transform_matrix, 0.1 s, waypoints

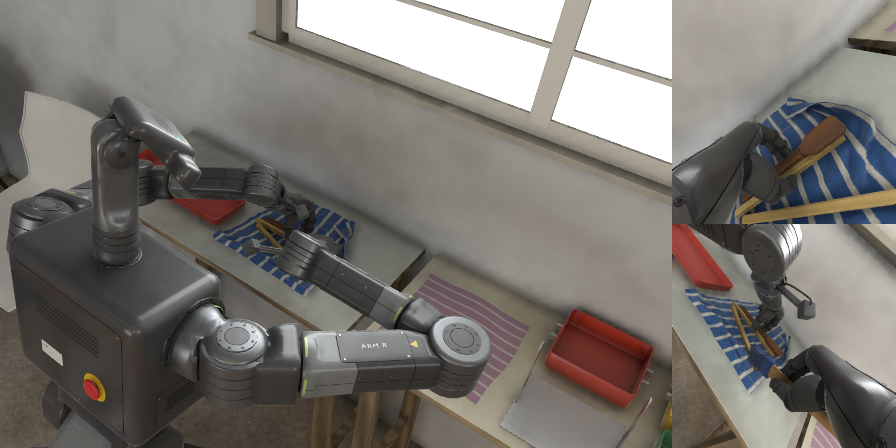R 420 -101 873, 18 3 -98, 91 37 17, 0, tips 30 50 120, 24 59 127, 7 44 122, -10 43 56, -22 42 51. L 563 49 800, 0 0 -100, -100 8 0, 26, tips 15 -26 124, 24 -68 125, 6 -67 125, -10 -42 56, -22 -42 51. Base. Camera -319 -608 1757, 65 41 -64, 58 -81 7
right matrix: -0.373 0.911 0.176 0.420 0.927 0.375 0.026 -0.101 -0.042 0.172 -0.984 0.873; gripper: 0.000; thumb: 0.030 0.050 0.120; index: 0.024 0.059 0.127; middle: 0.007 0.044 0.122; ring: -0.010 0.043 0.056; little: -0.022 0.042 0.051
left matrix: -0.080 -0.997 0.002 0.563 -0.997 0.080 -0.001 0.049 0.001 -0.002 -1.000 0.800; gripper: 0.026; thumb: 0.015 -0.026 0.124; index: 0.024 -0.068 0.125; middle: 0.006 -0.067 0.125; ring: -0.010 -0.042 0.056; little: -0.022 -0.042 0.051
base: 0.000 0.000 0.000

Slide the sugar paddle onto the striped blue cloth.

right matrix: -0.389 0.905 0.172 0.419 0.920 0.390 0.027 -0.101 -0.043 0.169 -0.985 0.873; thumb: 0.018 0.080 0.101; index: 0.018 0.032 0.114; middle: 0.005 0.039 0.118; ring: -0.010 0.042 0.058; little: -0.022 0.041 0.052
left matrix: -0.080 -0.997 0.002 0.563 -0.997 0.080 -0.001 0.049 0.001 -0.002 -1.000 0.801; gripper: 0.027; index: 0.024 -0.069 0.125; middle: 0.006 -0.068 0.125; ring: -0.010 -0.043 0.056; little: -0.021 -0.042 0.051
base: 0.000 0.000 -0.001
